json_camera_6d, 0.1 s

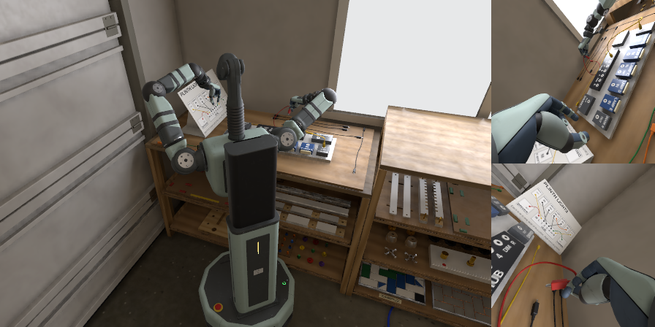R 268 -318 1890, -30 58 76, -66 -70 28, 0, tips 11 50 97, 18 26 94, 5 39 53, -8 37 47. L -153 -315 1624, 3 82 58, -59 48 -65, 13, tips 13 -21 104, 13 -57 105, 5 -37 62, -9 -34 55. Base. Camera 996, -3 -81 -58
{"right": {"position": [0.268, -0.318, 1.890], "rotation": [-0.687, 0.419, -0.594, -0.663, -0.696, 0.275], "gripper": 0.000, "thumb": [0.011, 0.050, 0.097], "index": [0.018, 0.026, 0.094], "middle": [0.005, 0.039, 0.053], "ring": [-0.008, 0.037, 0.047]}, "left": {"position": [-0.153, -0.315, 1.624], "rotation": [0.804, 0.324, -0.498, -0.593, 0.479, -0.647], "gripper": 0.013, "thumb": [0.013, -0.021, 0.104], "index": [0.013, -0.057, 0.105], "middle": [0.005, -0.037, 0.062], "ring": [-0.009, -0.034, 0.055]}, "base": [0.000, 0.000, 0.000]}

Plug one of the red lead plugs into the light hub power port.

{"right": {"position": [0.287, -0.311, 1.877], "rotation": [-0.616, 0.533, -0.580, -0.746, -0.631, 0.213], "gripper": 0.000, "thumb": [0.014, 0.056, 0.094], "index": [0.017, 0.028, 0.096], "middle": [0.005, 0.038, 0.053], "ring": [-0.008, 0.036, 0.046]}, "left": {"position": [-0.153, -0.315, 1.624], "rotation": [0.805, 0.324, -0.497, -0.593, 0.479, -0.647], "gripper": 0.013, "thumb": [0.013, -0.021, 0.105], "index": [0.013, -0.058, 0.105], "middle": [0.005, -0.037, 0.062], "ring": [-0.009, -0.034, 0.055]}, "base": [0.000, 0.000, 0.000]}
